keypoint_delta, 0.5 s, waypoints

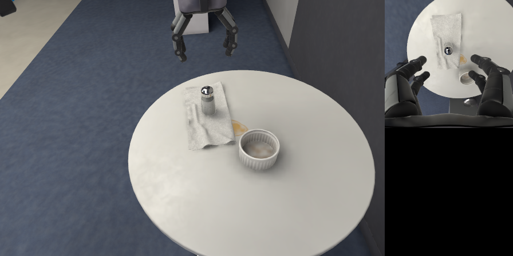R 0 292 501, 0 100 0, 100 0 6, 86, tips 18 -51 146, 18 51 147, -18 50 146, -18 -51 147. Camera 492, -7 74 67, 100 10 0

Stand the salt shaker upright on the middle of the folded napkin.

done
